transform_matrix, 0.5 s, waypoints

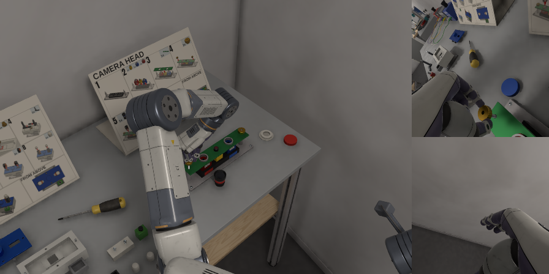R 519 42 274, 0 0 -100, 100 0 0, 96, tips 15 -12 123, 21 106 124, 4 106 125, -13 107 122, -28 104 102. L 195 641 100, -3 -12 -99, 100 6 -4, 10, tips 15 -29 124, 15 -64 125, 7 -45 63, -10 -42 56, -22 -41 51. Base. Camera -17 -206 1097, 21 67 -72, 95 -30 0
right matrix: 0.001 1.000 -0.001 0.519 1.000 -0.001 0.000 0.042 0.000 -0.001 -1.000 0.274; gripper: 0.096; thumb: 0.015 -0.012 0.123; index: 0.021 0.106 0.124; middle: 0.004 0.106 0.125; ring: -0.013 0.107 0.122; little: -0.028 0.104 0.102
left matrix: -0.063 0.998 -0.031 0.195 0.991 0.059 -0.116 0.641 -0.114 -0.038 -0.993 0.100; gripper: 0.010; thumb: 0.015 -0.029 0.124; index: 0.015 -0.064 0.125; middle: 0.007 -0.045 0.063; ring: -0.010 -0.042 0.056; little: -0.022 -0.041 0.051
base: 0.000 0.000 0.000

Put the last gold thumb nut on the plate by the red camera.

left matrix: -0.063 0.998 -0.024 0.195 0.991 0.059 -0.118 0.640 -0.116 -0.031 -0.993 0.095; gripper: 0.000; thumb: 0.016 -0.042 0.120; index: 0.017 -0.051 0.121; middle: 0.007 -0.044 0.064; ring: -0.011 -0.043 0.055; little: -0.021 -0.041 0.052
